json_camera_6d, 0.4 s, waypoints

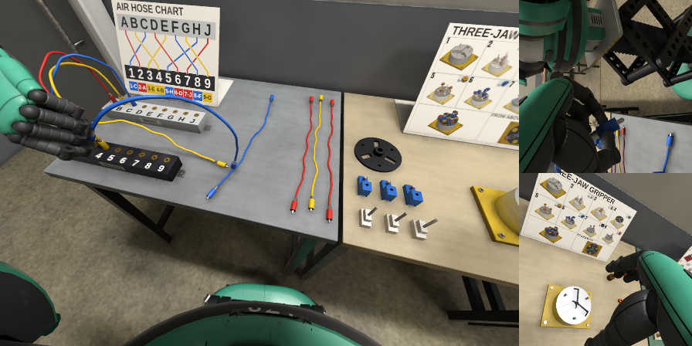R 520 -77 111, 1 57 82, 58 -68 46, 96, tips 15 -12 123, 21 106 124, 4 106 125, -13 107 122, -28 104 102. L -258 -50 313, 51 28 81, -43 -73 52, 2, tips 19 -34 106, 19 -56 108, 7 -45 63, -10 -43 56, -22 -42 51. Base. Head 5 48. Camera 473, -1 -57 -82
{"right": {"position": [0.520, -0.077, 0.111], "rotation": [-0.817, -0.470, 0.334, 0.576, -0.675, 0.460], "gripper": 0.096, "thumb": [0.015, -0.012, 0.123], "index": [0.021, 0.106, 0.124], "middle": [0.004, 0.106, 0.125], "ring": [-0.013, 0.107, 0.122], "little": [-0.028, 0.104, 0.102]}, "left": {"position": [-0.258, -0.050, 0.313], "rotation": [-0.740, 0.622, 0.255, -0.435, -0.732, 0.524], "gripper": 0.002, "thumb": [0.019, -0.034, 0.106], "index": [0.019, -0.056, 0.108], "middle": [0.007, -0.045, 0.063], "ring": [-0.010, -0.043, 0.056], "little": [-0.022, -0.042, 0.051]}, "base": [0.000, 0.000, 0.000], "head": [0.083, 0.842]}

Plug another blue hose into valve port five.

{"right": {"position": [0.519, -0.077, 0.110], "rotation": [-0.817, -0.469, 0.335, 0.576, -0.675, 0.460], "gripper": 0.096, "thumb": [0.015, -0.012, 0.123], "index": [0.021, 0.106, 0.124], "middle": [0.004, 0.106, 0.125], "ring": [-0.013, 0.107, 0.122], "little": [-0.028, 0.104, 0.102]}, "left": {"position": [-0.307, -0.054, 0.389], "rotation": [-0.479, 0.847, 0.230, -0.752, -0.531, 0.390], "gripper": 0.000, "thumb": [0.021, -0.054, 0.093], "index": [0.024, -0.034, 0.091], "middle": [0.007, -0.045, 0.063], "ring": [-0.010, -0.043, 0.055], "little": [-0.022, -0.042, 0.051]}, "base": [0.000, 0.000, 0.000], "head": [0.083, 0.840]}
